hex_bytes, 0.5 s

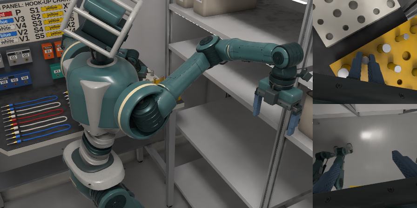R 336 570 796, 0 100 0, 59 0 -81, 110. L -100 871 1580, 12 91 41, 96 0 -27, 14. Base. Camera 936, 0 54 84, 100 1 0

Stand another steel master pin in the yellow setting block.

8008008008008008000007EA802830800800800C1E800800800
